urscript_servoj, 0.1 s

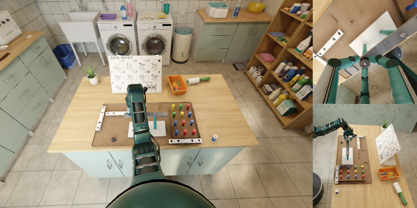R joints -16 36 80 7 -77 171, 606 163 1056, 0 0 -100, -90 -44 0, 28, tips 0 -24 152, 18 10 152, -20 12 153. Torso joints 822. Base. Head 5 49. Camera 108 6 1714, 66 5 -75, 8 -100 0
servoj([-0.2779, 0.6358, 1.3955, 0.1189, -1.3421, 2.9760])
rq_move(206)
set_thumb([0.000, -0.024, 0.152])
set_index([0.018, 0.010, 0.152])
set_middle([-0.020, 0.012, 0.153])
set_torso([0.822])
set_base([0.000, 0.000, 0.0000])
set_head([0.0796, 0.8535])

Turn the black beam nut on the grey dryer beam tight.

servoj([-0.2774, 0.6363, 1.3943, 0.1211, -1.3443, 2.9733])
rq_move(191)
set_thumb([0.000, -0.027, 0.152])
set_index([0.023, 0.013, 0.152])
set_middle([-0.023, 0.013, 0.152])
